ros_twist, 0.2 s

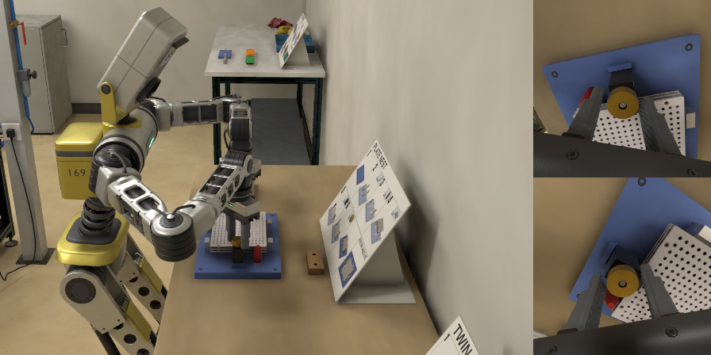R 353 -204 90, 0 0 -100, -68 73 0, 41. L 352 41 91, -1 0 -100, 91 -42 0, 41. Base. Camera 393 -1592 869, 2 92 -40, 100 -2 1

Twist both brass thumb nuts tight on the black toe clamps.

right_twist: {linear: {x: 0.000, y: 0.000, z: 0.000}, angular: {x: 0.00, y: 0.00, z: 0.02}}
right_gripper: {position: 0.001}
left_twist: {linear: {x: 0.000, y: 0.000, z: 0.000}, angular: {x: 0.00, y: 0.00, z: 0.02}}
left_gripper: {position: 0.001}
cmd_vel: {linear: {x: 0.000, y: 0.000}, angular: {z: 0.00}}
